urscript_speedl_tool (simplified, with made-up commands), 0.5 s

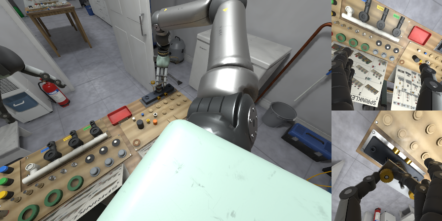R -14 481 659, -1 100 0, -16 0 -99, 21, tips 0 -20 145, 23 77 145, 0 19 146, -23 79 145. L -387 259 250, 0 100 0, 54 0 84, 126, tips 0 76 145, 23 -74 147, 0 -74 147, -23 -74 147. Camera 622, 0 79 62, 100 0 0

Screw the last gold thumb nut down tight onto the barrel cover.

right: speedl(in_tool([0.000, 0.001, 0.000, 0.00, 0.00, 0.15]), a=5)
right: rq_move(201)
right: set_thumb([0.000, -0.029, 0.009])
right: set_index([0.000, 0.002, -0.001])
right: set_middle([0.000, 0.034, 0.011])
right: set_ring([0.000, 0.002, -0.001])
left: speedl(in_tool([0.000, 0.000, 0.000, 0.00, 0.00, 0.00]), a=5)
left: rq_move(0)
left: set_thumb([0.000, 0.000, 0.000])
left: set_index([0.000, 0.000, 0.000])
left: set_middle([0.000, 0.000, 0.000])
left: set_ring([0.000, 0.000, 0.000])
